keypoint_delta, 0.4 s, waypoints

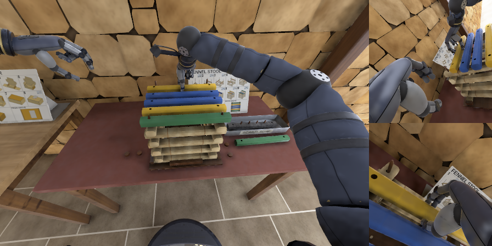R -12 280 512, -1 100 0, -7 0 100, 28, tips 15 25 124, 24 68 126, 6 68 125, -10 43 56, -22 41 51. L -340 167 411, 36 89 27, -72 45 -53, 44, tips 15 -17 124, 24 -76 125, 6 -76 125, -10 -40 66, -21 -39 59. Base. Head -1 45. Camera 569, 0 71 71, 100 0 0

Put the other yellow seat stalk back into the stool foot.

R500506501500501496499501505t500498500i500502500m500502500r500500500l500500500 L500500500497502497503498502t500500500i500500500m500500500r500500500l500500500 B500500500
